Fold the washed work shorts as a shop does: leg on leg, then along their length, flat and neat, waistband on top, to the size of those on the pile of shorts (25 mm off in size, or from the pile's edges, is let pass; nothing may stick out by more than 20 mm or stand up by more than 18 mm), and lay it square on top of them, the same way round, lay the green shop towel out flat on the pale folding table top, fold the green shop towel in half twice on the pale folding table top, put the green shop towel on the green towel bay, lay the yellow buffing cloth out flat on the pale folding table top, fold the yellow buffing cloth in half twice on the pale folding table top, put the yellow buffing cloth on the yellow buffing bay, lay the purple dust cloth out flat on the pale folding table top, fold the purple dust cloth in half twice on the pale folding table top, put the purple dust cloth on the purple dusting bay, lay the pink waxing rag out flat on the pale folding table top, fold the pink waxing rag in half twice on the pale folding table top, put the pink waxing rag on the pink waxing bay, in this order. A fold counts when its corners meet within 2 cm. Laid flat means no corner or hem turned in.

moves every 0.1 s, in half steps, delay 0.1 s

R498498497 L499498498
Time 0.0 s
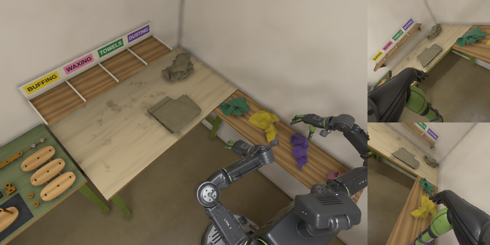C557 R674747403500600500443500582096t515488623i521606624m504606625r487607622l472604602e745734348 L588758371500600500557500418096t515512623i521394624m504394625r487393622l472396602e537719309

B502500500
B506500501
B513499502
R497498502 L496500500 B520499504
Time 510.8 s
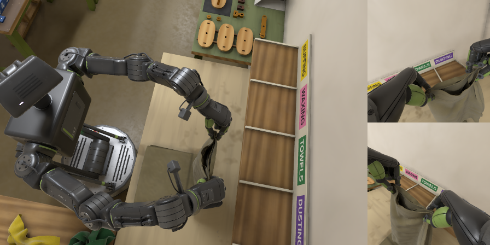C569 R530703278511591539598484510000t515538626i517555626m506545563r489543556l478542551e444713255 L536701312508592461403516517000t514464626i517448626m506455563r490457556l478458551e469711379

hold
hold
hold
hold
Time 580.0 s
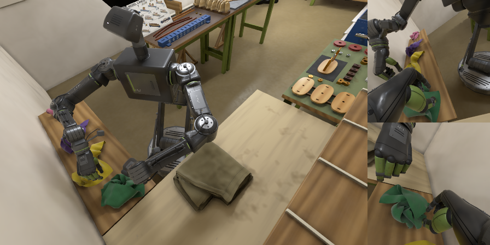C553 R384685321508599490531488406007t515531624i516562625m506543574r490541566l479539559e321650405 L429688326501600504579502439013t515473624i515433625m506457574r490460566l478461560e508638348

R507520484497492502500 L477528504498536501500
R510520485497492502500 L478530506496536500500
R510520485498492504500 L481530507497534502500
R510518485497492502500 L482526506498530501500
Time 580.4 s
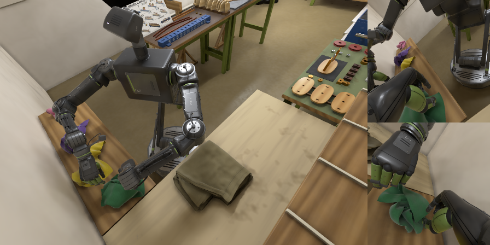C553 R385690317507599489538487408007t515531624i516562625m506543574r490541566l479539559e323653403 L423695326500600501560501420013t515473624i515433625m506457574r490460566l478461560e497641346

R509514488497494502500e508500490 L486518504498524501500
R506510494498496501500 L489514504498518501500
R504504500 L495508503498510501500
R503500501
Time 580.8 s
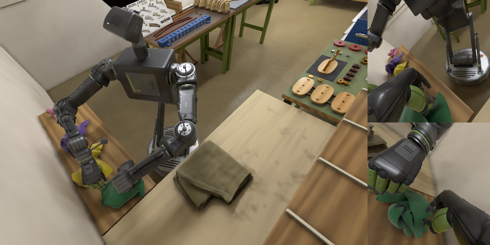C553 R387694315506599488542486410007t515531624i516562625m506543574r490541566l479539559e325653401 L420699327500600501546501411013t515473624i515433625m506457574r490460566l478461560e488643346

hold
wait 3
R501502502 L502500503
R501506502 L502506503
R503514501 L502514503499500498500
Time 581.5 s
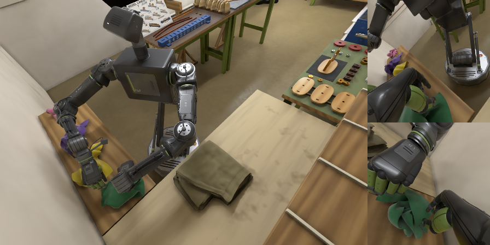C553 R387694314506599488542486410007t515531624i516562625m506543574r490541566l479539559e325654401 L420700327500600500545501411013t515473624i515433625m506457574r490460566l478461560e488643346

R504520500498498501500 L501520502
R503520501 L501522502
R500518500500500500500 L504522502
R501518502 L504522502
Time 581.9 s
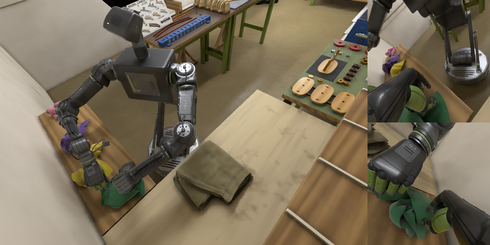C553 R387698314506599487542486411007t515531624i516562625m506543574r490541566l479539559e326656401 L420704327500600500545500411013t515473624i515433625m506457574r490460566l478461560e487646347

R503520501 L504522502
R503520501 L502522503
R502518499 L503520505e497504502
R500514500 L503514505
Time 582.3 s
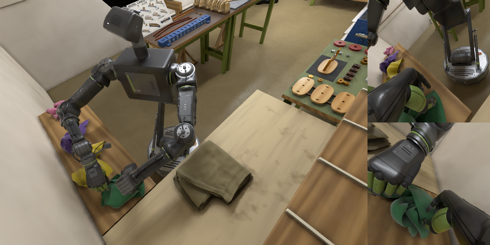C553 R387703314506599488542486410007t515531624i516562625m506543574r490541566l479539559e326658401 L421709327500600500545500411013t515473624i515433625m506457574r490460566l478461560e487648347

R500508500 L502508503
R501502502
L501500502
hold
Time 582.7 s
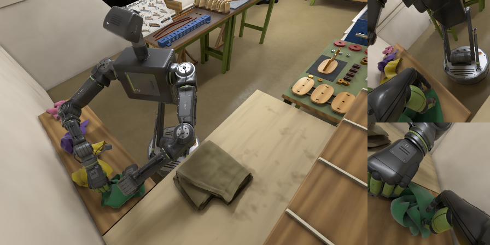C553 R387705314506599488542486410007t515531624i516562625m506543574r490541566l479539559e327659401 L421712327500600500545500411013t515473624i515433625m506457574r490460566l478461560e486649347

hold
Rt500505500i500495500 Lt500496500i500503500
hold
Ri501495500 Lt500496500i500503500
Rt500504500i501495500 Lt500496500i501504500
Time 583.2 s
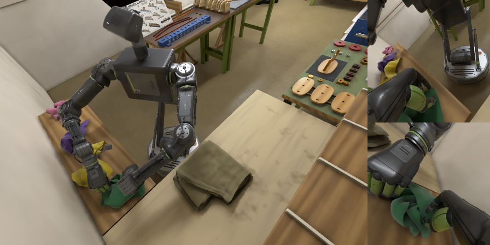C553 R387705314506599487542486410001t515535624i516558626m506543574r490541566l479539559e327659401 L421712327500600500545500411009t515470624i515436625m506457574r490460566l478461560e486649347

Rt500504500i501495500
Rt499504500i500495500 Lt500497500i500504500
Rt499504500i500495499 Lt500496500i500504500
Rt500504500i501494499
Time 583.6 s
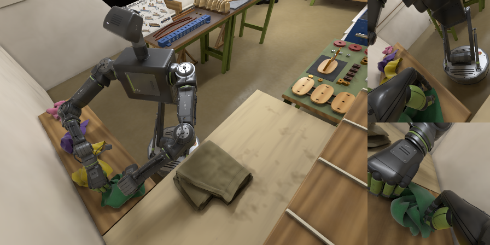C553 R387705314506599487542486410000t515539624i516553626m506543574r490541566l479539559e327659401 L421712327500600500545500411004t515467624i516440625m506457574r490460566l478461560e486649347

Rt500506500 Lt500496500i501504500
Rt501507500 Lt500496500i501504500
Lt500495500i500505500
Rt501505498 Lt500495500i500505500
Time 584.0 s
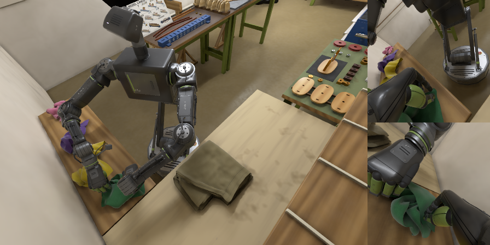C553 R387705314506599487542486410000t515541626i517552626m506543574r490541566l479539559e327659401 L421712327500600500545500411000t515463625i516443626m506457574r490460566l478461560e486649347

Rt501511496i501489496m500500498r500500498l500501499 Lt500494500i500506500
Rt501514495i502486495m500500497r500500497l501500497 Lt500493500i501507499
Rm500500497r500500497l501500497 Lt500492499i501508498
Rm500500497r500500497l501501497 Lt501493499i501503499
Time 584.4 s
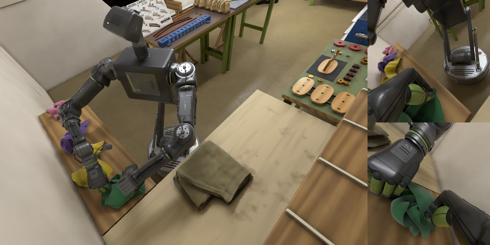C553 R387705314506599487542486410000t514542625i517552626m506544572r490541564l479539557e327659401 L421711327500600500545500411000t514459626i517448626m506457574r490460566l478461560e486649347

Rm500500497r500500497l501500498 Lt501493497i501507498m500500499r500500499l501500499
Rm500500497r500500497l500500498 Lt502487495i502513495m500500497r500500497l501500497
Rm500500497r500500497l500500498 Lt502485495i502513495
Rm500500497l500500498 Lm500500497r500500497l501500497
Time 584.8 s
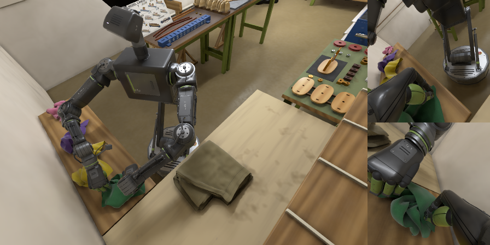C553 R387705314506599487542486410000t514542625i517551626m506544568r490540560l479539554e327659401 L421712327500600500545500411000t514459625i517450625m506457572r490460564l479461558e486649347

Rm500500497r500501497l500501498 Lm500500497r500500497l501500498
Rm500500497 Lm500500497r500500497l500500498
Rl500501499 Lm500500497r500500497l500500498
Rm500501498r499501499l500501499 Lm500500497r500500497l500500498
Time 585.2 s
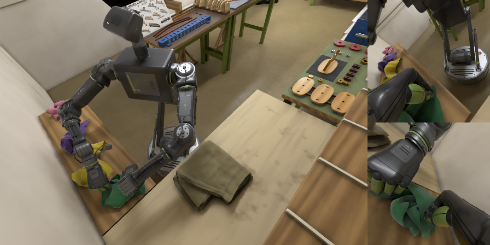C553 R387705314506599487542486410000t514542625i517551626m506544564r490541557l479540552e327659401 L421712327500600500545500411000t514458625i517450625m506457569r490460561l479460555e486649347

Lm500500497l500499498
Rl500501499 Lm500500497r500499498l500499498
Rr500501499 Lm500500497l500499498
Lm500499498r500499498
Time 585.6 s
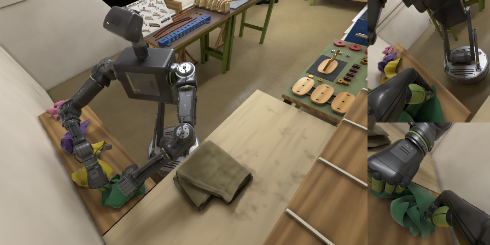C553 R387705314506599487542486410000t514542625i517551626m506545563r490542557l478542551e327659401 L421712327500600500545500411000t514458625i517450625m506456565r490459558l479460552e486649347

R501496502 L501496502r499499499l500499499
R503492501 L501494502m500499499r499499499
R504486502 L500488500r499499499
R506484506 L500482500498500501500r500498499
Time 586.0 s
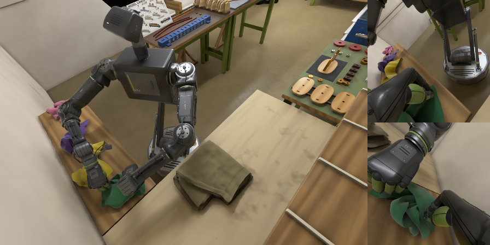C553 R387704313506599487542486410000t514542625i517551626m506545563r490543556l478542551e327658401 L421711327500600500545500411000t514458625i517450625m506455563r490458556l478458551e486648347

R503484505 L501480502
R502484503 L503484501
R501482502 L502484499t502494498i501503499
R500484500t501504498i500497499m500500501r500500501l500500501 L502484499t502495498m500501504r500502503l501501503
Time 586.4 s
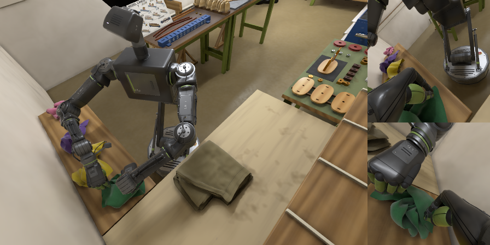C553 R387701314506599487542486410000t514542625i517551626m506545563r490543556l478542551e326657401 L421708327500600499545499411000t514458625i517450625m506455563r490457556l478458551e487647347

R500486500m500499505r500499504l501498504 L500488500t502494497i501505498m500501506r500502505l501502504
R500490500t501506497i500495498m500499506r500498505l501498505 L501492502t502492497i501508497
Rt501510497i501490497 L501494502t501489496i501511496m500500501r500500501l500500501
Rt502513496i502488496m500501500r500500499l500501500 Lt502488496m500500497r500499498l500499498
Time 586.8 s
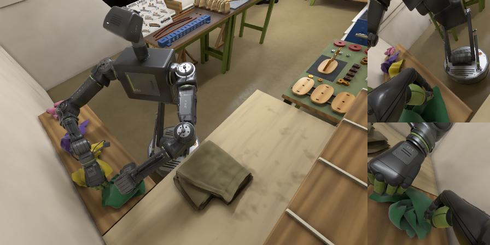C553 R387699314506599487542486410000t514541625i517552626m506544568r490541561l479540555e326656401 L421706327500600499545499411000t514458625i517449625m506456568r490459560l479460555e487646347

Rm500500497l500501498 Li502511496
Rt502509497i502491497r500501497 Li502510496m500500497r500499497l500499498
Rt502507498i501494498m500500499r500501499 Lt502489497m500499498
Rt501506498i500495498m500500502r500500501l500499501 Ll500499499
Rt501505498i499497499m500500504r500499503l501499502 Lt502488496m500499499
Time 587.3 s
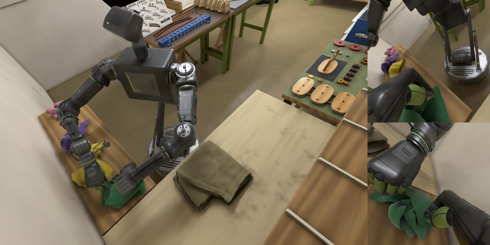C553 R387699314506599487542486410000t514541625i518551625m506544566r490542558l478541553e326656401 L421706327500600499545499411000t514458625i517450625m506456564r490457557l478459552e487646347

Rt501503499i499500500m500500505r500499505l501499504 Lt502489496i501509497
Rm500500505r500499505l500499504
Rt502512496i502490496m500500501r500500502l500500501 Lt502491497
Rm500500497r500500497l500500498 Lt502493498i501507498m500501502r500500501l501501501
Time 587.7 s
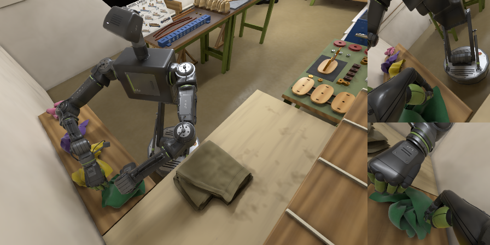C553 R387699314506599487542486410000t514540625i516552626m506544571r490541563l479539557e326656401 L421706327500600499545499411000t513457625i517449626m506455563r490457557l478458552e487646347

Rt501509498i501493498r500500497 Lt502494498i501505498m500501504r500501503l501501502
Rt501503499i499501500m500500499r500500499l500500499 Lt502495499i500503499m500501505r500502504l501502504
Rm500500503r500500502l500500502 Lt502498499i500499500m500501505r500502505l500501504
Rm500500504r500500503l500500503 Lm500500505r500501504l500501504
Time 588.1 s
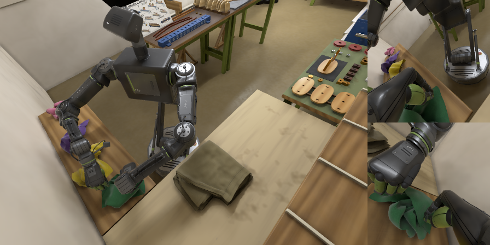C553 R387699314506599487542486410000t513540625i517550625m506544569r490540561l479539555e326656401 L421706327500600499545499411000t513460625i517451625m506456567r490459560l479460554e487646347

Rr500500503 Lm500500504r500500504l500501503
Rm500500502r500500502l500500502 Lm500500503
Rm500500502r500500502 Lm500500502r500500502l500500502
hold
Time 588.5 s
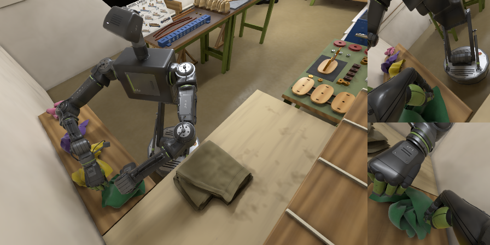C553 R387699314506599487542486410000t514539625i517550625m506544574r490540566l478539559e326656401 L421706327500600499545499411000t514461625i517450625m506457573r490460566l479461559e487646347

Lm500500501
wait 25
R502496503495500499500i500501500
R501494506489502497500t501499500i499506502 L503498501500502500500t501503500i499492502
R496494509485502495500t501488500i498517502 L503498501500504500500t501515500i498480502
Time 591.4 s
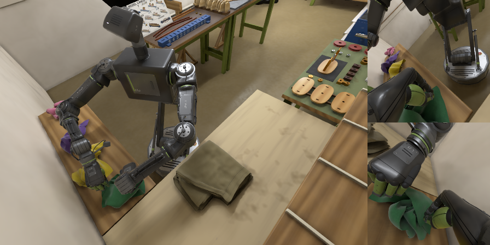C553 R387699314506599485542484411000t514539625i517550625m506544574r490540566l478539559e326656401 L421706326500600499545499411000t514461625i517450625m506457574r490460566l479461560e487646347

R497492511482502492500t501482499i498518500 L503498501500504500500t501523499i498473500
R496494512478504490500t501484499i499522500 L502498499500504500500t501520499i499477499
R496492512475504489500 L502498499500506500500t500512499i499487498
R494492510475504489500t500496500i500507499 L503498501500506500500t500505500
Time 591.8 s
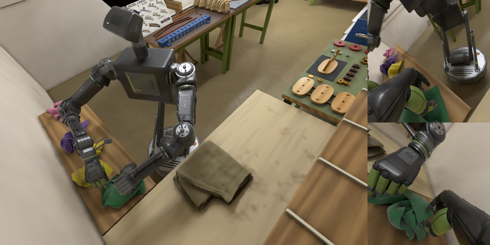C553 R386697315513594468538466414022t515521624i515574626m506544574r490540566l478539559e322662410 L421706326500600500541500409029t515483624i515422626m506457574r490460566l479461560e485646347

R496494509475504489500 L503498501500506500500i500499500
R497496511475504489500 L504498500500506500500
R497494511475504489500 L504498500500506500500
R497494511478504490500 L504498500500504500500
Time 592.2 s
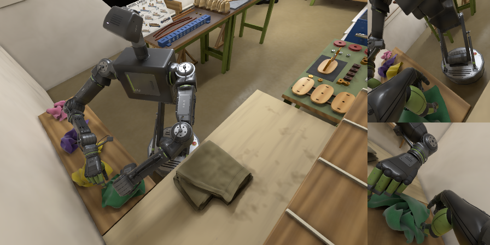C553 R385696317518587453532450420024t515520624i515574626m506544574r490540566l478539559e321668417 L421706326500600500538500407032t515486624i515421626m506457574r490460566l479461560e484646347

R499496510479504492500 L503498501500504500500
R498498508483504494500 L504498502500504500500
R500498507488502496500 L504498502500504500500
R500496504493500497500
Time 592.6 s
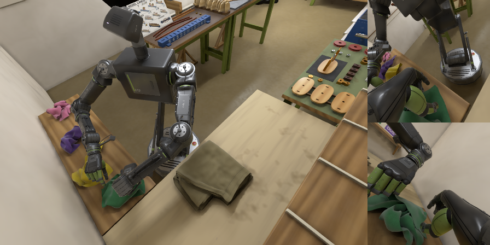C553 R385695318521578441527437427024t515520625i515574626m506544574r490540566l478539559e323676425 L422706326500600500535500406032t515486624i515421626m506457574r490460566l479461560e483646347

hold
hold
L501500502
L501504502
L501512502
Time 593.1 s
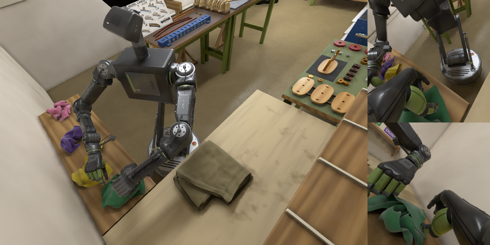C553 R385695318522577440527436428024t515520625i515574626m506544574r490540566l478539559e323678427 L422706325500600500535500406032t515486624i515421626m506457574r490460566l479461560e483646347

L501516502
L502518503
L500516504499500503500
L499512503
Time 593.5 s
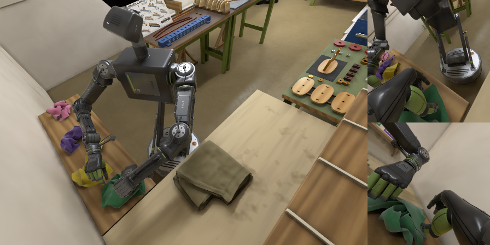C553 R385695318522577440527436428024t515520625i515574626m506544574r490540566l478539559e323678426 L422709326500600500534500406032t515486624i515421626m506457574r490460566l479461560e482648347

L500508500
hold
hold
hold
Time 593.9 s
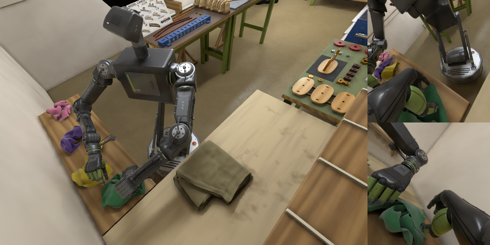C553 R385695318522577440527436428024t515520625i515574626m506544574r490540566l478539559e323678426 L421712326499600500534500406032t515485624i515421626m506457574r490460566l479461560e482649348

hold
L502500503
hold
L503502501
L503502501
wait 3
Lt499500500
hold
Li500501499
hold
hold
Lt500495500i500505500
hold
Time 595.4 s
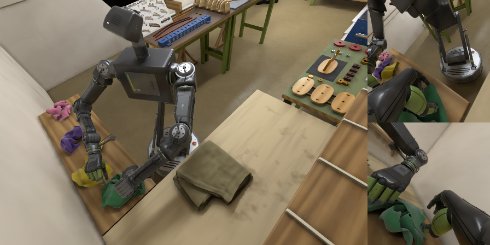C553 R385695318522577440527436428024t515520625i515574626m506544574r490540566l478539559e323678426 L421712326499600499535500406030t515485624i515423625m506457574r490460566l479461560e482649348

L502500503
L502500503t500495500i500503501
Li500504501
Lt500495500i500504500
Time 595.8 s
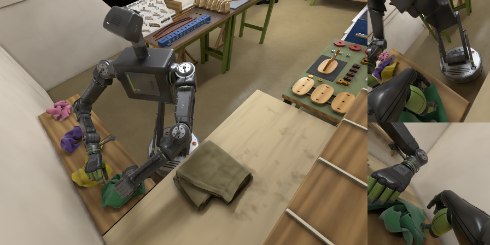C553 R385695318522577440527436428024t515520625i515574626m506544574r490540566l478539559e323678426 L421712326499600499535500406025t515482624i515427626m506457574r490460566l479461560e482649348

L502502503t500495500i500507500
Lt500495500i500507500
Lt500495500i500506500
Lt500495500i500507500
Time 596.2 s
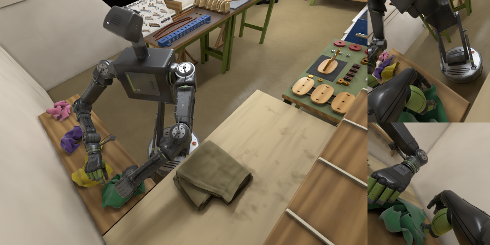C553 R385695318522577440527436428024t515520625i515574626m506544574r490540566l478539559e323678426 L421712326499600500534500406018t515477625i515433626m506457574r490460566l479461560e482649348

Lt500494500i500507500
Lt500494500i501507500
L503502501t500494499i501508499
L503500501t500494499i501508499
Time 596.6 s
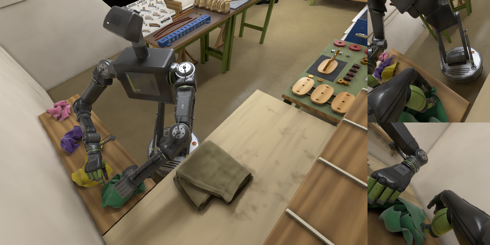C553 R385695318522577440527436428024t515520625i515574626m506544574r490540566l478539559e323678426 L421712326499600500534500406008t515472625i516440626m506457574r490460566l479461560e482649348

Lt500494500i501507500
L502502503i501505499
Lt501495500i501505499
Lt500494500i500504499
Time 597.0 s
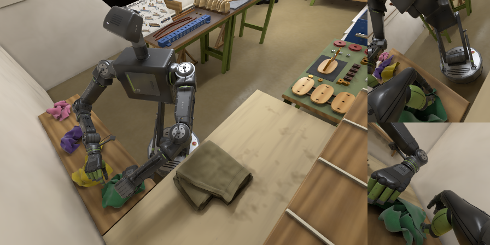C553 R385695318522577440527436428024t515520625i515574626m506544574r490540566l478539559e323678426 L421712326499600500534500406000t515467625i517449625m506457574r490460566l479461560e482649348

L501500502t500493499
Lt500498499i500504499
L502502503t501493498
Lt501489497i501508497m500500498r500500498l500500498
Lt501484496i502511496m500500497r500500497l501500497
Lm500500497
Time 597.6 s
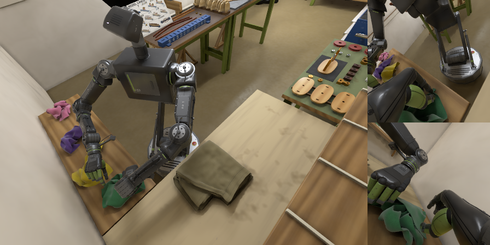C553 R385695318522577440527436428024t515520625i515574626m506544574r490540566l478539559e323678426 L421712326499600500534500406000t515465625i517450625m506457573r490460565l479461559e482649348

Lm500500497r500500497l501499497
Lt501484495i502513495m500500497r500500497
Lm500500497l500500498
L501500502t502484495m500500497r500500497l500500498
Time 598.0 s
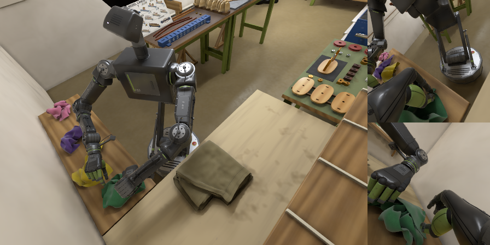C553 R385695318522577440527436428024t515520625i515574626m506544574r490540566l478539559e323678426 L421711326499600500534500406000t515465625i517450625m506457569r490460561l479460555e482649348

Lm500500497l500500498
Lm500500497r500499497l500499498
Lm500500497l500499498
Lm500499498
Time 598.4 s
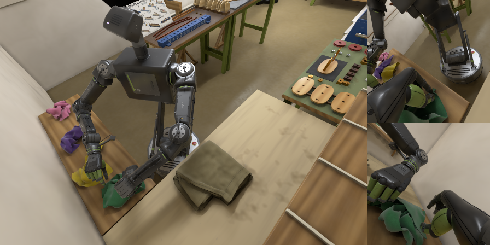C553 R385695318522577440527436428024t515520625i515574626m506544574r490540566l478539559e323678426 L421711326499600500534500406000t515464625i517450625m506456566r490459558l479460553e482649348

Lm500499498r499499499l500499499
Lm500499499
Lr499499499
R503500501 Lr500499499
R502504499
R502510499
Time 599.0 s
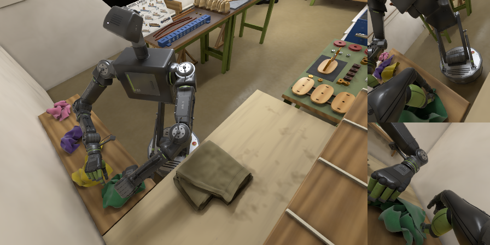C553 R385695318522577440527436428024t515520625i515574626m506544574r490540566l478539559e323678426 L421711326499600500534500406000t515464625i517450625m506455563r490458556l478458551e482649348

R500512500
R499516498
R499518498
R502520499 L503502501
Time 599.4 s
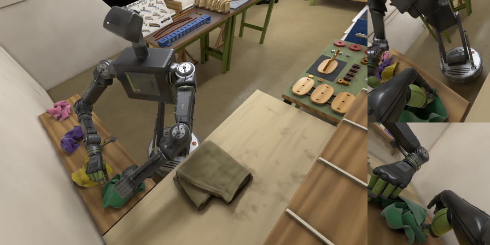C553 R384698317522577440527436428024t515520625i515574626m506544574r490540566l478539559e324679427 L421711326499600500534500406000t515464625i517450625m506455563r490458556l478458551e482649348

R500520500500502500500
R499520498
R499518498
R502514496
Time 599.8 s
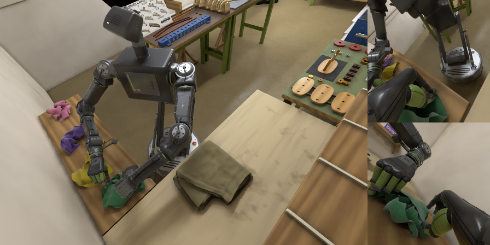C553 R384703317522577440526436428024t515520625i515574626m506544574r490540566l478539559e326682428 L421711326499600500534500406000t515464625i517450625m506455563r490458556l478458551e482649348

R503510493
R504506488
R507502484
R510500482
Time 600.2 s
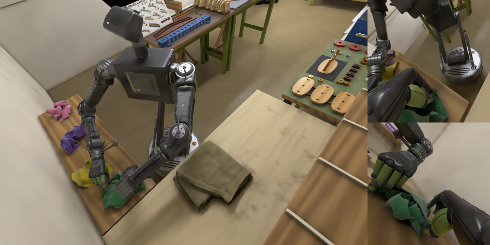C553 R384706315522577440526436428024t515520625i515574626m506544574r490540566l478539559e328683426 L421711326499600500534500406000t515464625i517450625m506455563r490458556l478458551e482649348

R509500483
R507498484
R506498487
R508498493
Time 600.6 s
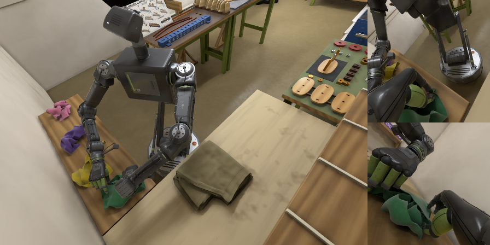C553 R385706311522577440526436428024t515520625i515574626m506544574r490540566l478539559e330683423 L421711326499600500534500406000t515464625i517450625m506455563r490458556l478458551e482649348

R503498498
hold
hold
hold
R502492503t500506500i500494500
